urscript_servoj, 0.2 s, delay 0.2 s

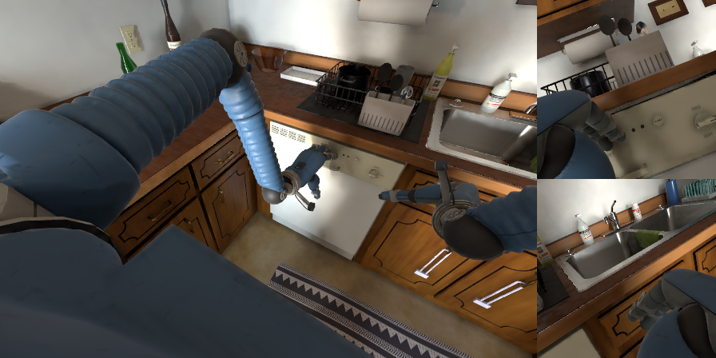R joints 122 6 27 123 26 62 35, 706 -80 922, 53 54 -66, 68 -73 -5, 154, tips 26 -17 196, 37 167 199, 7 168 200, -22 168 194. L joints 98 16 14 99 -18 73 -5, 798 220 769, 63 -21 -75, -77 -5 -64, 154, tips 27 17 196, 37 -167 198, 7 -168 200, -24 -175 192. Torso joints 258. Camera 90 45 1429, 60 39 -70, 54 -84 0
servoj([2.1343, 0.0981, 0.4636, 2.1381, 0.4499, 1.0740, 0.6186]) # right
rq_move(0) # right
set_thumb([0.026, -0.017, 0.196]) # right
set_index([0.037, 0.167, 0.199]) # right
set_middle([0.007, 0.168, 0.200]) # right
set_ring([-0.022, 0.168, 0.194]) # right
servoj([1.7085, 0.2770, 0.2521, 1.7209, -0.3087, 1.2777, -0.0807]) # left
rq_move(0) # left
set_thumb([0.027, 0.017, 0.196]) # left
set_index([0.037, -0.167, 0.198]) # left
set_middle([0.007, -0.168, 0.200]) # left
set_ring([-0.024, -0.175, 0.192]) # left
set_torso([0.258])

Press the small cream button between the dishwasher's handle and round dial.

servoj([2.1342, 0.0995, 0.4633, 2.1391, 0.4470, 1.0740, 0.6196]) # right
servoj([1.6997, 0.2629, 0.2659, 1.7860, -0.2668, 1.3656, -0.1179]) # left
set_thumb([0.026, 0.017, 0.196]) # left
set_index([0.037, -0.167, 0.199]) # left
set_ring([-0.022, -0.169, 0.194]) # left
